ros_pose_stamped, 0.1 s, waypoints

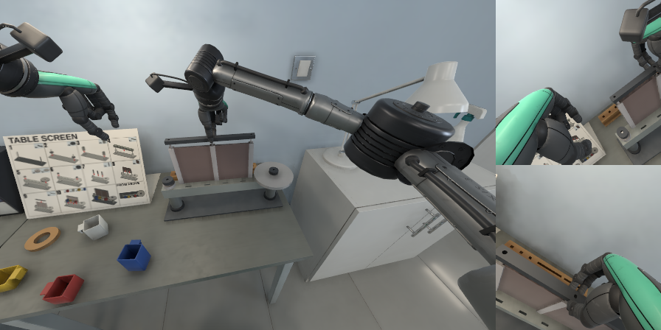R 617 33 308, 1 0 -100, 100 1 1, 13, tips 15 31 124, 24 59 125, 6 60 125, -11 43 56, -22 42 51. L 533 247 383, 16 -10 -98, -98 10 -17, 17, tips 15 -24 125, 15 -69 126, 6 -44 75, -10 -40 66, -21 -39 60. Base. Head -8 30. Camera 152 -12 552, 78 -12 -62, -14 -99 2
right_pose: {position: {x: 0.6169, y: 0.0327, z: 0.3080}, orientation: {x: 0.705, y: 0.709, z: 0.003, w: 0.004}}
right_gripper: {position: 0.0132}
right_thumb: {thumb_x: 0.0151, thumb_y: 0.0312, thumb_z: 0.1238}
right_index: {index_x: 0.0239, index_y: 0.0593, index_z: 0.1252}
right_middle: {middle_x: 0.0060, middle_y: 0.0597, middle_z: 0.1247}
right_ring: {ring_x: -0.0105, ring_y: 0.0425, ring_z: 0.0559}
right_little: {little_x: -0.0217, little_y: 0.0418, little_z: 0.0508}
left_pose: {position: {x: 0.5329, y: 0.2466, z: 0.3829}, orientation: {x: -0.666, y: 0.740, z: -0.093, w: 0.025}}
left_gripper: {position: 0.0170}
left_thumb: {thumb_x: 0.0149, thumb_y: -0.0244, thumb_z: 0.1245}
left_index: {index_x: 0.0154, index_y: -0.0692, index_z: 0.1256}
left_middle: {middle_x: 0.0061, middle_y: -0.0436, middle_z: 0.0746}
left_ring: {ring_x: -0.0100, ring_y: -0.0402, ring_z: 0.0661}
left_little: {little_x: -0.0214, little_y: -0.0392, little_z: 0.0596}
base: {forward: 0.0000, left: 0.0000, turn_left: 0.000}
head: {pan: -0.139, tilt: 0.524}

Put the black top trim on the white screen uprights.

right_pose: {position: {x: 0.6178, y: 0.0322, z: 0.3060}, orientation: {x: 0.705, y: 0.709, z: 0.001, w: 0.001}}
right_gripper: {position: 0.0002}
right_thumb: {thumb_x: 0.0162, thumb_y: 0.0446, thumb_z: 0.1193}
right_index: {index_x: 0.0226, index_y: 0.0525, index_z: 0.1226}
right_middle: {middle_x: 0.0062, middle_y: 0.0538, middle_z: 0.1227}
right_ring: {ring_x: -0.0098, ring_y: 0.0420, ring_z: 0.0560}
right_little: {little_x: -0.0212, little_y: 0.0418, little_z: 0.0507}
left_pose: {position: {x: 0.5321, y: 0.2468, z: 0.3834}, orientation: {x: -0.666, y: 0.739, z: -0.093, w: 0.026}}
left_gripper: {position: 0.0159}
left_thumb: {thumb_x: 0.0150, thumb_y: -0.0245, thumb_z: 0.1246}
left_index: {index_x: 0.0152, index_y: -0.0684, index_z: 0.1258}
left_middle: {middle_x: 0.0060, middle_y: -0.0437, middle_z: 0.0747}
left_ring: {ring_x: -0.0100, ring_y: -0.0403, ring_z: 0.0661}
left_little: {little_x: -0.0213, little_y: -0.0392, little_z: 0.0582}
base: {forward: 0.0000, left: -0.0005, turn_left: 0.000}
